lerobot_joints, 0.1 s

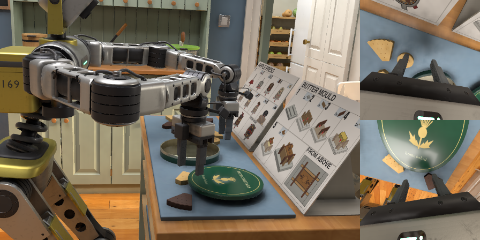R joints 90 57 -91 114 -91 89 -156, 401 -229 91, 0 0 -100, 55 -84 0, 60. L joints 89 23 -96 62 -88 84 -134, 565 154 60, -1 0 -100, 12 -99 0, 56. Torso joints 355. Base. Camera 274 -1185 471, 10 96 -26, 100 -9 5
{"right_j1.pos": 89.6, "right_j2.pos": 56.9, "right_j3.pos": -91.2, "right_j4.pos": 114.2, "right_j5.pos": -90.7, "right_j6.pos": 88.6, "right_j7.pos": -156.0, "right_grip.pos": 55, "left_j1.pos": 88.6, "left_j2.pos": 22.9, "left_j3.pos": -96.0, "left_j4.pos": 62.1, "left_j5.pos": -87.7, "left_j6.pos": 83.7, "left_j7.pos": -133.8, "left_grip.pos": 51, "t1.pos": 354.8, "forward.pos": 0.0, "left.pos": 0.0, "turn_left.pos": 0.0}

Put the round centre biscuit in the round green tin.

{"right_j1.pos": 89.6, "right_j2.pos": 56.9, "right_j3.pos": -91.2, "right_j4.pos": 114.2, "right_j5.pos": -90.7, "right_j6.pos": 88.6, "right_j7.pos": -155.9, "right_grip.pos": 55, "left_j1.pos": 88.9, "left_j2.pos": 28.7, "left_j3.pos": -96.3, "left_j4.pos": 70.0, "left_j5.pos": -88.1, "left_j6.pos": 83.4, "left_j7.pos": -131.7, "left_grip.pos": 51, "t1.pos": 354.8, "forward.pos": -0.1, "left.pos": 0.0, "turn_left.pos": 0.0}
